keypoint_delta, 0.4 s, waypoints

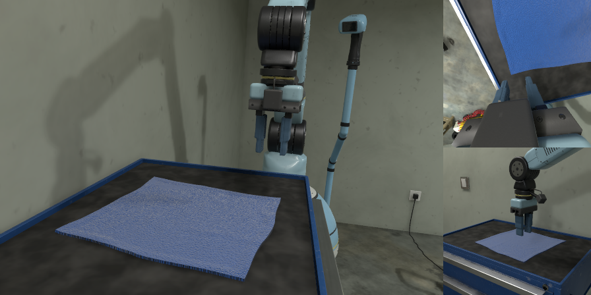R 107 139 643, 0 100 0, -95 0 31, 36. Camera 1216, 1 22 98, 100 -5 0

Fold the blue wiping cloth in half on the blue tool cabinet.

R519529500500500498501500501
